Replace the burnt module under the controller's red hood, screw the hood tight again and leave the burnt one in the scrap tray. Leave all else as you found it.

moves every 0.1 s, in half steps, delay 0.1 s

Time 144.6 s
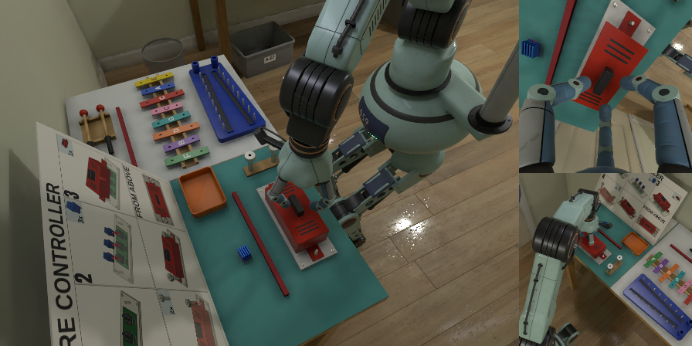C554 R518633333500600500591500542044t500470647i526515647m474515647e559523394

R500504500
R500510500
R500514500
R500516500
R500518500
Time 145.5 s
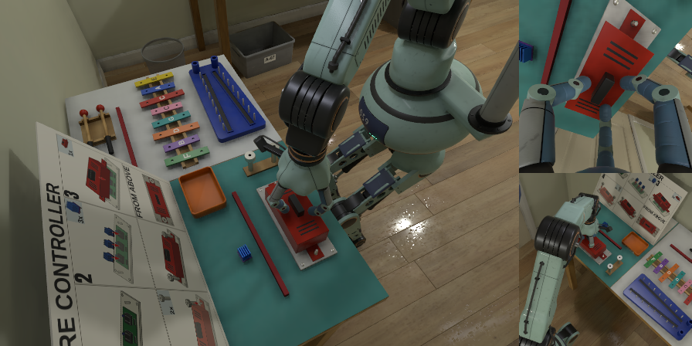C554 R518639333500600500591500542044t500470647i526515647m474515647e557525391

hold
hold
Rt500505500i495497500m505497500
hold
Rt500505500i495497500m505497500
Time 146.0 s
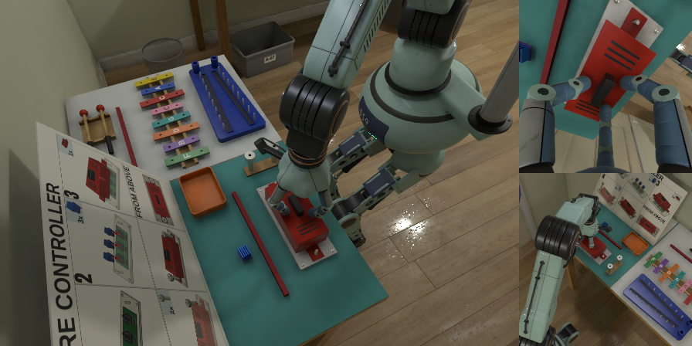C554 R518639333500600500591500542042t500471647i525515647m475514647e557525391

Rt500505500i495497499m506497499
Rt500505500i495497499m505497499
Rt500505500i495497500m505497500
Rt500505500i496497500m504498500
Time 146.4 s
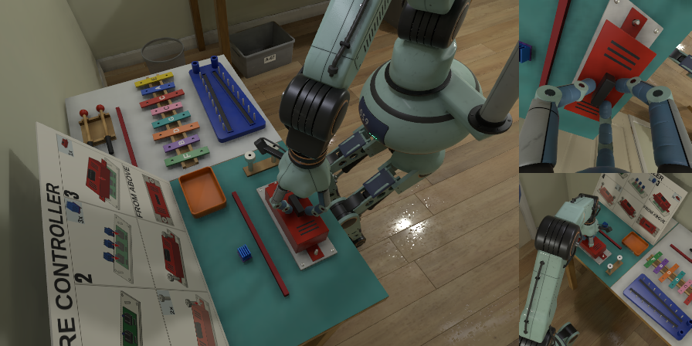C554 R518639333500600500591500542026t500479647i518511646m482510646e557525391

Rt500505500i496497500m504498500
Rt500501500i495497500m505497500
Rt500499500i499500500
Rm505497500
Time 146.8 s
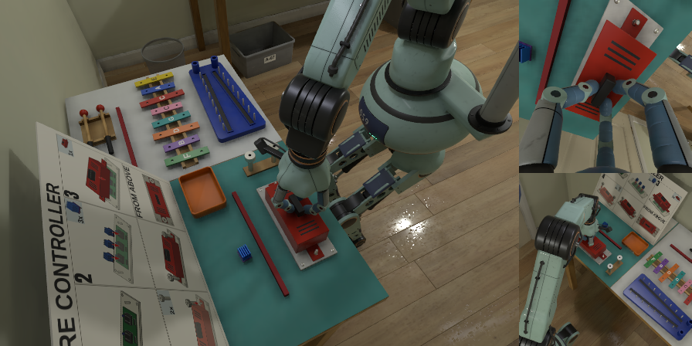C554 R518639333500600500591500542019t500481647i514509647m486509647e557525391

Ri501500499m506496499
Rm506496499
Rm506496499
Rm506495499
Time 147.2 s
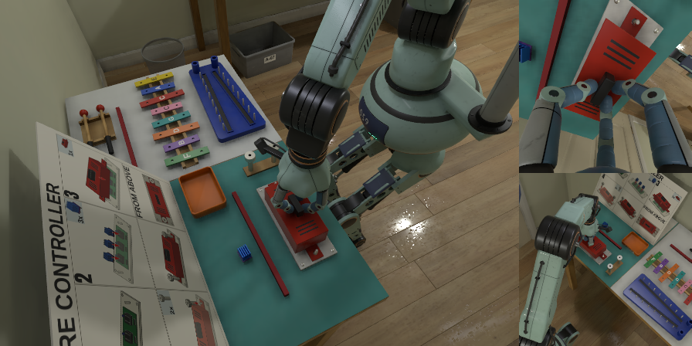C554 R518639333500600500591500542017t500479647i514509646m490507648e557525391

Rm506495499
Rt500508497i493496497m509493494
Rt500515494i485491492m516489488
Rt500520490i480488487m521486482
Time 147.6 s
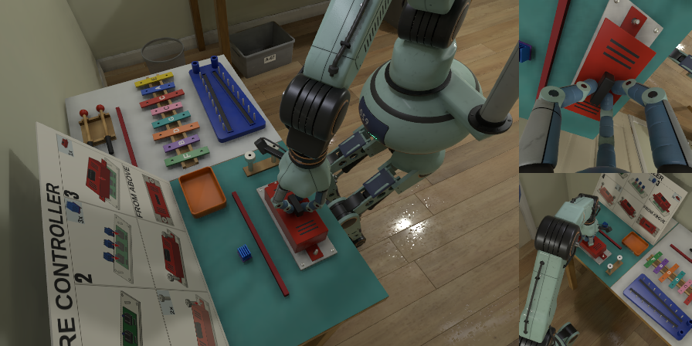C554 R518639333500600500591500542014t500480647i514508646m494506648e557525391

Ri485490490m517486485
Rt500519491m517485486
Rm516485486
Ri486490491
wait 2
R502498501
R502494501
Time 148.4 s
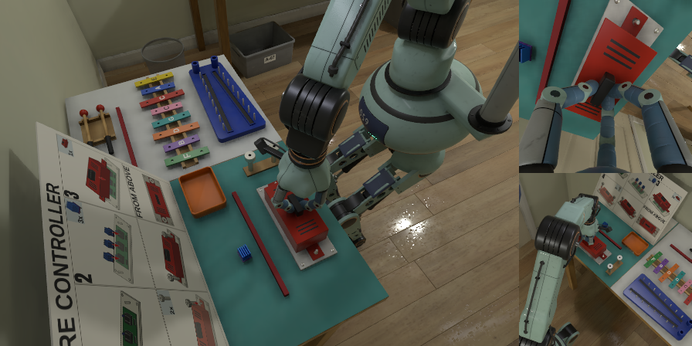C554 R518639333500600500591500542007t500482647i508506644m497506645e557525391

R500492500
R500492500t500519490i487490491m515484486
R500492500
R500490500
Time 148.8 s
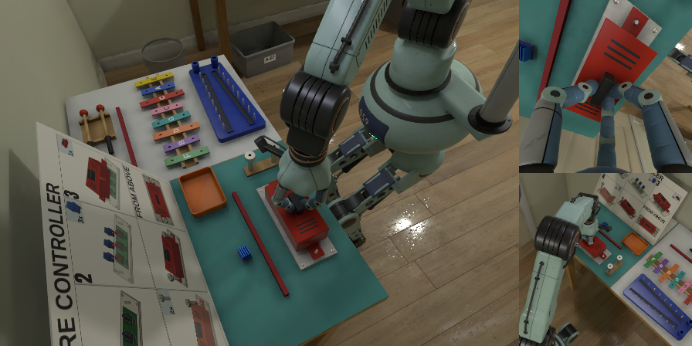C554 R518638333500600500591500542007t500481647i508506644m497506645e557525392

R500488500
R500486500
R500484500
R500484500
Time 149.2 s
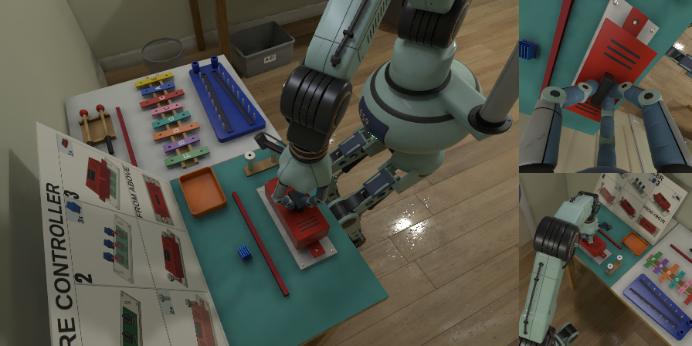C554 R518635333500600500591500542007t500481647i508506644m497506645e558524393

R500484500i485490490m514483487
R500484500
R499484502
R500482500
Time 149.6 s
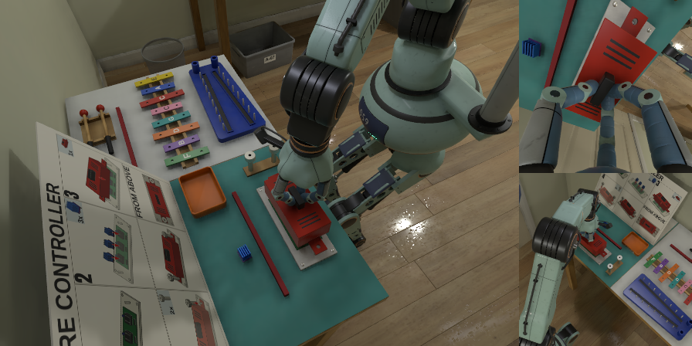C554 R518632333500600500591500542007t500481647i508506644m497505646e559523394

R500480500
R500480500
R500480500
R500484500
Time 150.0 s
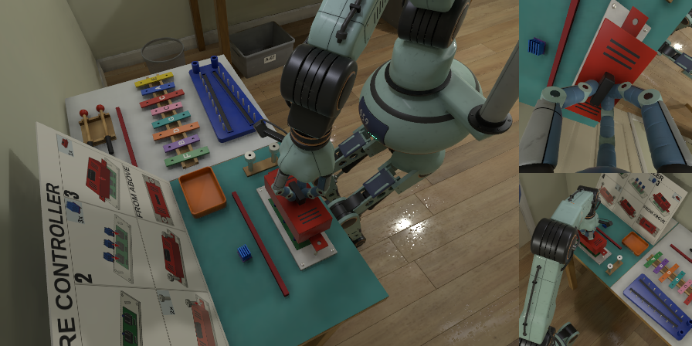C554 R518628333500600500591500542007t500481647i508506644m497505646e560522395

R500488500
hold
R500498500t500520490m513483488
hold
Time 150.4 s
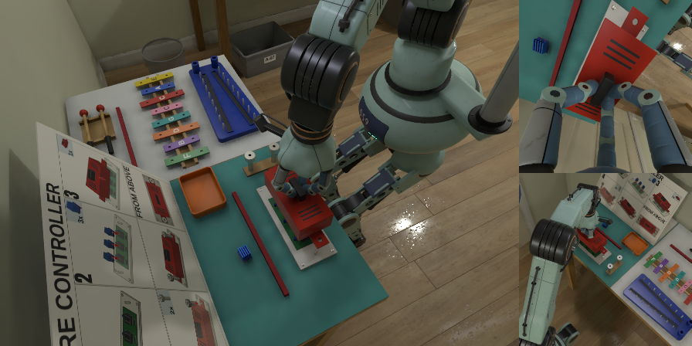C554 R518625333500600500591500542007t500481647i508506644m497505646e561521396

hold
R501500498500508500500
R502500496500518500500
R503498493500524500500
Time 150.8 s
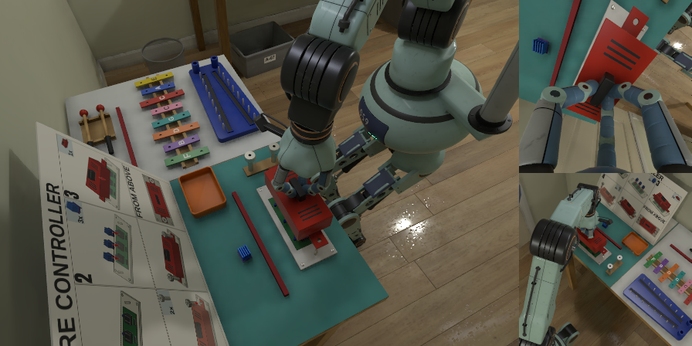C554 R518625333500600500593500538007t500481647i508506644m496505646e561521396

R503498488500526500500
R506498483500528500500
R507498479500530500500
R508498477499530502500
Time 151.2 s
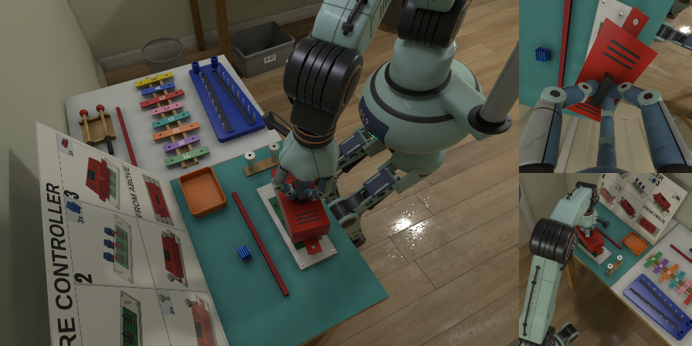C554 R519625330500600500598500518007t500481647i508506644m496505646e561522394

R509498475499530502500
R510500474500532500500
R510502472500532500500
R511500470500532500500t500520489i485490489m512483488
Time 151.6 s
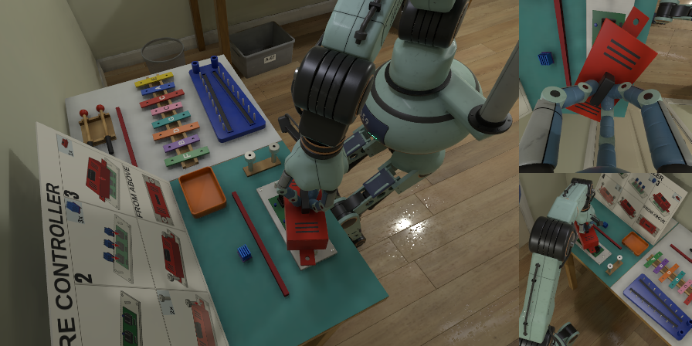C554 R521625324500600500600500494007t500481647i508506644m496505646e561524391

R512498468498534499500
R513500466498534499500
R514500465500534500500
R514500465500534500500t500519491i486490490m518486485
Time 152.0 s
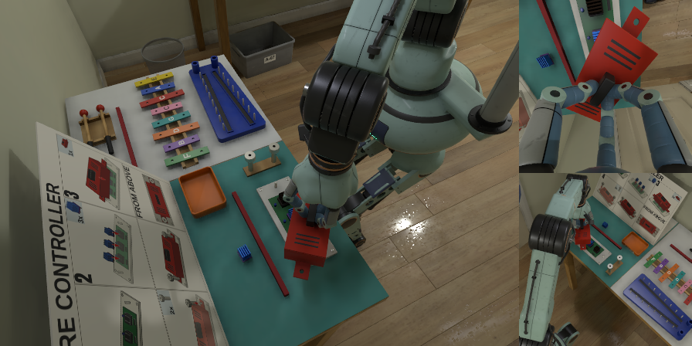C554 R523625318500600500596500472007t500481647i508506644m496505646e561525388

R511500466500534500500
R511500466500534500500
R511502466500534500500
R511500466498532499500
